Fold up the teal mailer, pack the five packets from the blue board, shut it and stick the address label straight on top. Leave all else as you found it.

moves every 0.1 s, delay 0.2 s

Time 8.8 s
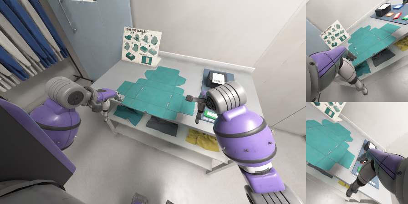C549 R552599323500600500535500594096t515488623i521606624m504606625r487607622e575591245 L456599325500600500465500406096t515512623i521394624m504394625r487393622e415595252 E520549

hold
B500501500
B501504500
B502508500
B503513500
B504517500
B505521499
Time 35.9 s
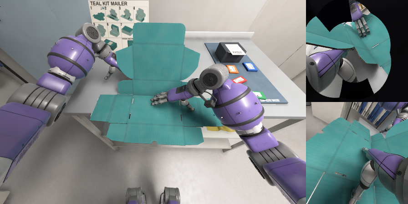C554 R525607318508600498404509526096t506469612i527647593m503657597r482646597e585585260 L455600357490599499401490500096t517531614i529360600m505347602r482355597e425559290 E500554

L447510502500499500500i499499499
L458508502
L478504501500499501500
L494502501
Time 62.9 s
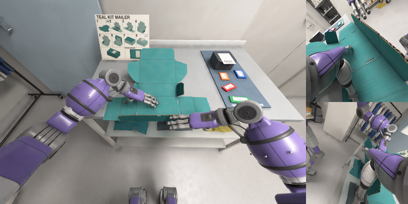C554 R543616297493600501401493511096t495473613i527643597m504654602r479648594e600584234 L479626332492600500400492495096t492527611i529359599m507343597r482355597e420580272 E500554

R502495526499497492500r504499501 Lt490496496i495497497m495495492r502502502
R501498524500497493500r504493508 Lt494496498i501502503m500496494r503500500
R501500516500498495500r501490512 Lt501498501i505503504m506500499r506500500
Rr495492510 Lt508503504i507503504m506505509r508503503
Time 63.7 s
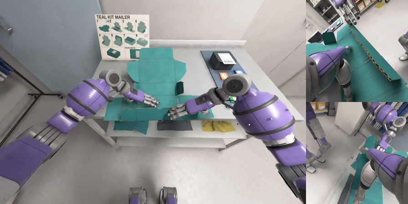C554 R545612308509600500400509501096t495473613i527643597m504654602r482643600e598582250 L479627332491600500400491496096t482524608i531355594m503340594r487353595e420580273 E500554

Rr491500499 Lt507499503i494506506m504508510r491510510
Rr496504494 Lt503499502i487504505m505506508r488509508
Rr503506494 Lt497499500i487502503m505502503r488506505
Rr509506493 L496509499
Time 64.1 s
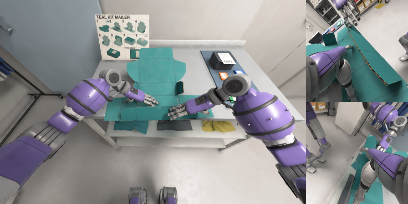C554 R545613308509600500400509501096t495473613i527643597m504654602r476642601e598582250 L479626332493600501400493496096t489525611i531360599m504344599r482358601e420580273 E500554

Rr512505493 L497510499
R500501504r509504493 Lt498501498i508496495m498498497r513494494
R501501510499499500500r501503494 Li513494492m497496494r512492491
R502502513r490499500 L498510500t498500499i514494491m497495493r512491489
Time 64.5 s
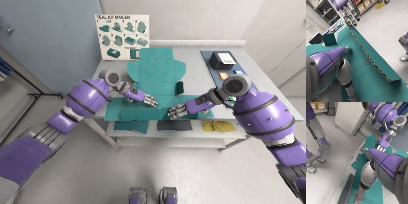C554 R545613309509600500400509502096t495473613i527643597m504654602r490648594e598582250 L479626332493600501400493496096t487524611i522359599m505343598r475358600e420581272 E500554

R502502514500499499500r487496506 Lt498497501i511497495m496496493r510496493
R501502512500500498500r487495508 Lt497496501i502502502m501500499r504501501
R500503512500500497500r487495507 Lt496495501i491507510m504506509r496505506
R500504509500501497500r487494507 L499504499
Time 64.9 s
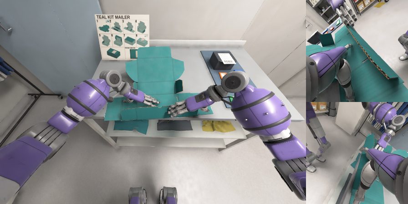C554 R546613313510600500400510499096t495473613i527643597m505654602r485648593e596582255 L479627332490599501401490496096t483526608i537352589m501337588r490349589e421581273 E500554

Rr490490510 Lt497498500i486509511m504510514r488510512
Rr495492509 Li486512512m506512515r488509510
R501501501r502501499 Li486512512m507513515r488508508
Rr509506493 Lt500499501i490511510m507513515r492509509
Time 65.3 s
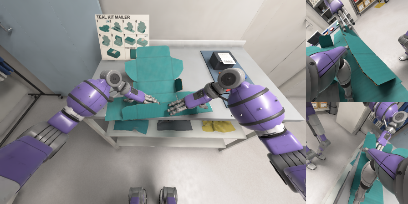C554 R546614316512599501401512499096t495473613i527643597m505654602r475642601e595581257 L479627332492600501400492496096t479524607i527356595m503341594r482354596e421581273 E500554

Rr513506493 L496506500i498508508m506513514r500506507
R499503501r513505493 L495502501i505504505m504513514r509503504
R499503501r507503494 L495498502t501499501i513500501m502514514r513499499
R499503501r497503495 L496494503t500501499i513495494m497512512r513494493
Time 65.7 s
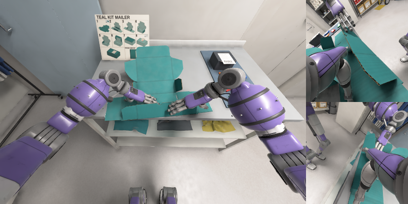C554 R546614316512599500401512500096t495473613i527643597m505654602r488648594e595582256 L480626332494600501400494497096t479522608i519361602m507346601r475359602e420580273 E500554

R500503501r487499500 L497491506t500502499i512495493m492508508r509494492
Rr487493509 L497489510i501495494m489503502r499496496
R500502500r488490513 L499487511500497502500i496495493m490495493r494500500
R500503500r488493508 L503487508500492501500i494495495m498491491
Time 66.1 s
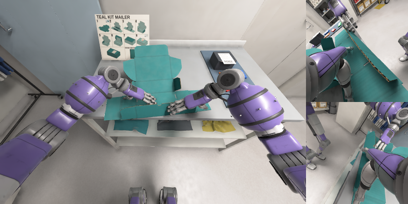C554 R546615316512599500401512500096t495473613i527643597m505654602r486650589e595582256 L478622334491600500400491496096t480522609i534359600m503355611r490354596e421578275 E500554

R500502501r496496506 L503491504500491501500i496498498m505493493
R501501504500499499500r503501500 L502496501
R501500507r508502498 Li499501501m505500499r499500500
R501500508500499499500r506504495 L500500500m502500500
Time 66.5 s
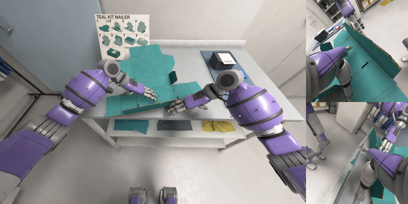C554 R546616316513599500401513500096t495473613i527643597m505654602r475642600e595582257 L479618337489599499401489487096t480522609i528354595m501347602r483355597e421577276 E500554

R501500508500499499500r502505494
R502501508500499499500 Li500501501
R502500508500499499500r500504494
R501500507500499499500r500503496
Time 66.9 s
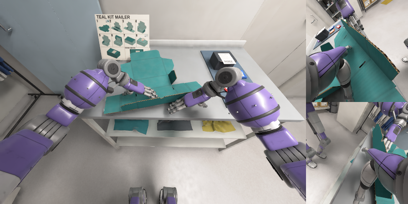C554 R547616320514599500401514498096t495473613i527643597m505654602r482644599e593581260 L479617337489599499401489487096t480522609i527356596m504347602r482355597e421577276 E500554

R501500506500499499500
hold
hold
Lm501500500
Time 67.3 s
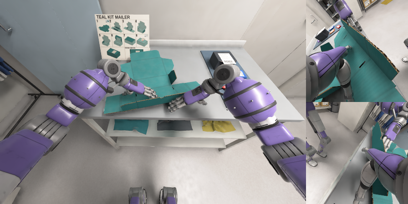C554 R547616323516599500401516497096t495473613i527643597m505654602r482646597e593580262 L479617337489599499401489487096t480522609i527356597m504347602r482355597e421577276 E500554

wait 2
Lm501500500
R500500499
hold
Rr500501498
hold
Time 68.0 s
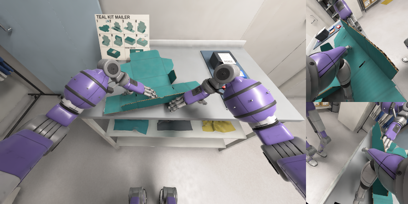C554 R547616322516599500401516497096t495473613i527643597m505654602r482646596e593580262 L479618337489599499401489487096t480522609i527356597m505347602r482355597e421577276 E500554

Lm499500500
R501498497r500503496
R509488484e510499488
R517476473e519495480
R518462478r500502497e521487489
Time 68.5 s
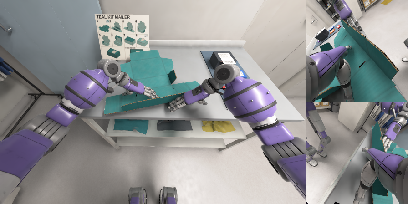C554 R548615321516599500401516497096t495473613i527643597m505654601r482645597e594580260 L479618337489599499401489487096t480522609i527356597m504346602r482355597e421577276 E500554

R513456493e520476505 L500500499500499500500
R507468514500501498500e508478520 L498502495499495501500
R503486530499502497500 L496502491499491503500
R501495538499502497500 L496502488499490503500
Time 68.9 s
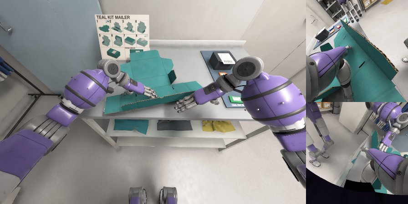C554 R554599315516599501401516497096t495473613i527643597m505654601r483645597e602573260 L479618337489599499402489486096t480522609i527356597m504346602r482355597e421578276 E500554

R501496539500502497500r499503496e490484531 L496501488499489503500
R498502538501501496500e489484529 L496502487499489503500
R495510534501500496500r500502497 L496502488499490503500
R494519527r500501499 L494502489499492503500
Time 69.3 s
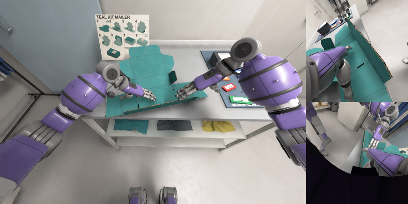C554 R555597330521598499402521500096t495473613i527643597m505654601r482646597e596567273 L477618331485599495406485471096t480522609i527356597m504346602r482355597e417580271 E500554

R495526518501499498500 L493503490499494503500
R498533509 L492503490499497503500
R499535503 L491504491499499503500
R501529500r500499500 L491505492498500503500
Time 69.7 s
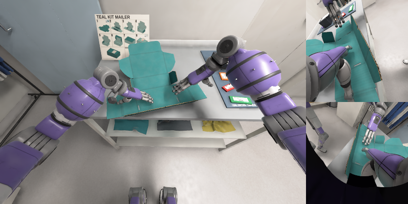C554 R553605341525597500403525499096t495473613i527643597m505654601r482647595e590568278 L474619327482598492410480461096t480522609i527356597m504346602r482355597e414580267 E500554

R500519500 L491504493
R500513500r500498502 L494502495499501502500
R499511500 Lm501502502
R500511500 Lm502504504
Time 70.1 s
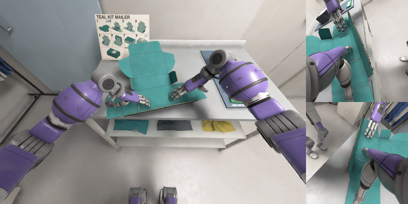C554 R553617341525597500403525499096t495473613i527643597m505654601r482646596e589571276 L470621323478597490411476461096t480522609i527356597m504345600r482355597e412580265 E500554

R500510500 L500501500500500500500m503506507
L500501500m504507508
Rm500503496 Lm503508509
Rm500505493
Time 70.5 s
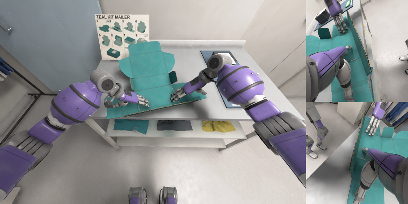C554 R553620341525597500403525499096t495473613i527643597m505655601r482645597e588572276 L470621323478597491411476461096t480522609i527356597m504346601r482355597e412580265 E500554

R500501500m499505493 Lm501506507
R500501498m500502497 L499502498m500505505
R499500491500502500500m500497504 L497502495499502501500m498503503
R498499483500504500500m500496506 L496502491499503502500m498501500
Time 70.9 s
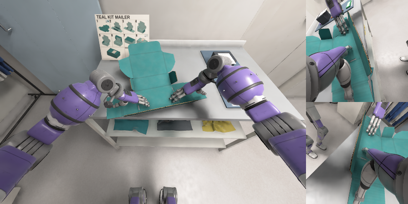C554 R553621341525597500403525499096t495473613i527643597m504660594r482645597e588573276 L471620323479597491411477461096t480522609i527356597m506348604r482355597e412580265 E500554

R497500479500504500500m500495506 L495502489499504502500m498500499
R497500478500504500500 L495502489499504501500m501500499
R496500478499504500500 L495501489499504501500m503500500
R497501478499504500500m501496504 L495501489499504501500m505501502
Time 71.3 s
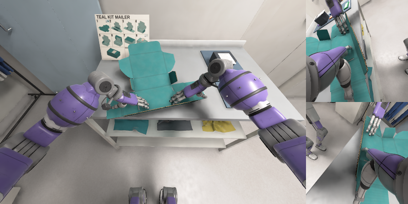C554 R552620333524597499403524505096t495473613i526643597m504655600r482645597e593575269 L469621319478597492409477465096t480522609i527356597m502346601r482355597e409580263 E500554

R497501477500504500500i501500499m502495505 L495501489499504501500m506502503
R497501478500504500500i501501499m503495505 L496500490499504501500m506504506
R496501478499504500500i502501499m503496505 L495500490500504501500m504506507
R496501478499504499500 L495501490500505501500m500507508
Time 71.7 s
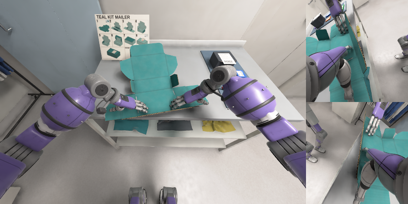C554 R550620324524597498403524510096t495473613i526643597m504652603r482645597e597577261 L467621315477597493408476470096t480522609i527356597m507345600r482355597e406579260 E500554

R496502478499504499500i501499501m501499502 L494502490499505501500m496507508
R496502478499504499500i500498503m499501500 L493502490499505501500m493505505
R495502479499503499500i500497504m499502498 L493502490499505501500m492502501
R495502479499503499500i500496505m498503497 L493502490499505501500m494497495
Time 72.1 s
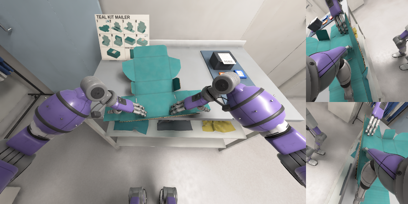C554 R549620315523597496404523517096t495473613i527645596m505652604r482645597e601577254 L465621311477597495406477476096t480522609i527356597m505347603r482355597e403578257 E500554

R495502478499504499500i501498502m498502497 L493502491499505502500m499497495
R496501479500504499500i502501498m499503494 L494501492499505502500m506498498
R498501487500502499500i504503495m500505493 L497500495i501502502m510501502
R499501496i504503495m501505493 L499500498i501503503m511504505
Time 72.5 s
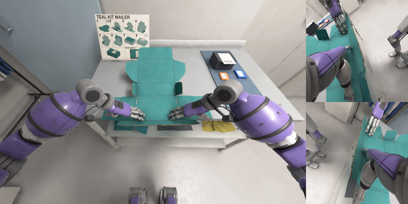C554 R546620306523597494405524523096t495473613i526643598m503654601r482645597e604577248 L462621307477597496404476483096t480522609i526356596m499344598r482355597e400577255 E500554

Ri503501497m501505492 Li501503503m509507508
Ri499499502m501500500 Lm504509510
R500500499i498498503m500499502 L499501498i500499500m498509510
R500499495i497498503m500498502 L499501494500501501500i499498499m492509510
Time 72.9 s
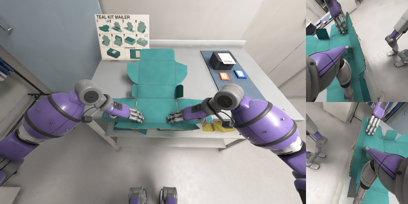C554 R546621303524597494406524523096t495473613i530646593m504658596r482645597e604578247 L462621307476597496404476485096t480522609i527358598m510346601r482355597e400576255 E500554

R500499490i498498503m500498503 L498502489i499499498m488508507
R500500487i498498504m500497504 L498502486i500498497m487505504
R500500487i499497504 L498501487i503495494m490502500
R500500492i500499502m500498502 L499496493i504495494m498497496
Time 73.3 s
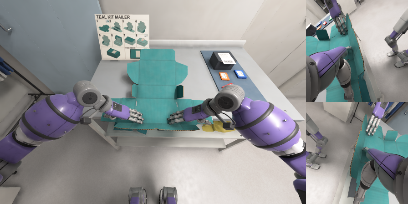C554 R546620301524597494406524524096t495473613i526644596m504656599r482645597e605577245 L462620304477597497404477485096t480522609i525357598m501350605r482355597e398576252 E500554

Ri501500499 L500490500i505496494m509493493
Ri503501497 L501486505i502497495m511494495
Ri505504494 L502487507500500500500i499502502m507498499
Ri505502496 L509493518500502497500i497504505m502502502
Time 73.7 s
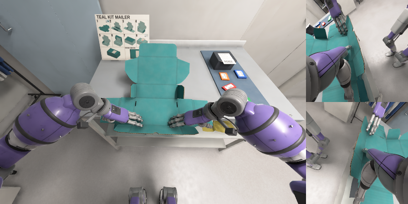C554 R546620298523597494406524524096t495473613i525643597m504653602r482645597e606576243 L461618301476597496404476485096t480522609i529353592m500346601r482355597e397575253 E500554

Ri504501499 L517500530500505495500m500502502
Ri501496505 L522504538500506494500
Ri498496507m500499501 L522504538501506494500
Ri496496506 L522504538501506494500
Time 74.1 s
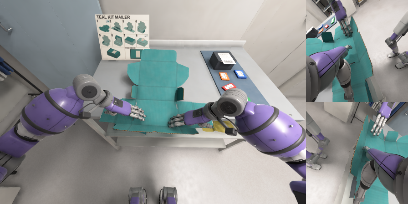C554 R546620298523597494406524524096t495473613i530646592m505654601r482645597e606576243 L467616311481598497402480490096t480522609i527356596m505347602r482355597e405577262 E500554

Ri494495507 L521504535501506494500
Ri495494506 L513503523501504496500
Ri498502497
R500500499i503505494m499500500 L500500500
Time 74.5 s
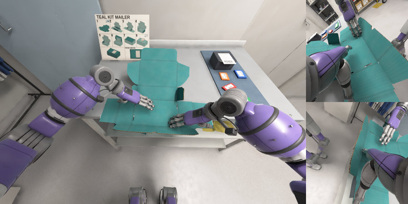C554 R546620298523597494406524524096t495473613i524642599m505653602r482645597e606576243 L476617326489599499401489498096t480522609i527356596m505346602r482355597e415578271 E500554

Ri507504494
Ri506502496 Lt516506503
Ri504500499 Lt518506503
Ri503497503m500500501 Lt518505503
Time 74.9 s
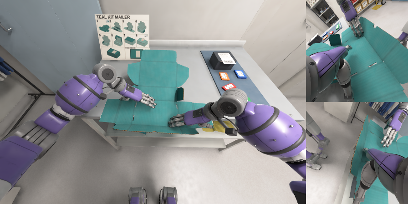C554 R546620298523597494406524524096t495473613i527645594m504654601r482645597e606576243 L476618327489599500401489499096t483524610i527356596m505346602r482355597e415578271 E500554

Ri501495507 L500500500t516503502
Rm501499502 Lt513502502
Ri499495506m501499500 Lt513502501
Ri497496505m500501498 Lt511502500
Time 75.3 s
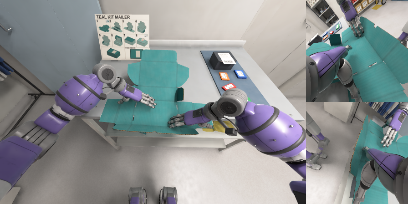C554 R546620298523597494406524524096t495473613i528644596m504654602r482645597e606576243 L476618327489599500401489499096t504529613i527356596m505346602r482355597e415578271 E500554

Ri496498503m500501499 Lt507501500
Ri497501500m499500500
Ri500503496m500499501
Ri503505494
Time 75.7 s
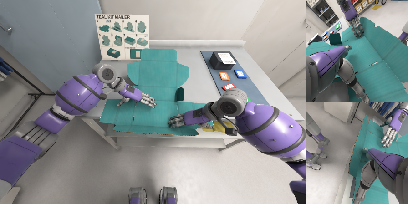C554 R546620298523597494406524524096t495473613i524641600m505655601r482645597e606576243 L476618327489599500401489499096t517531614i527356596m505346602r482355597e415578271 E500554

Ri506505494m500498501
Ri508504494m500498502
Ri504503495m499497503 L501502501
Ri501504493 L504510506500502500500
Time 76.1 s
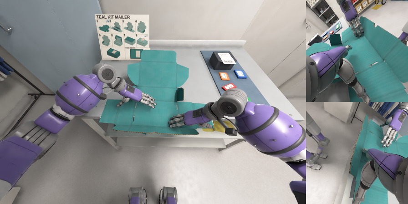C554 R546620298523597494406524523096t495473613i529646594m505653601r482645597e606576243 L476618327489599500401489499096t517531614i527356596m505346602r482355597e415578271 E500554

Ri498505493m499498503 L507518511500504500500
Ri496505493 L505518509
Ri498501498m500498503 L502513503
Ri499497504m500499502 L500512500
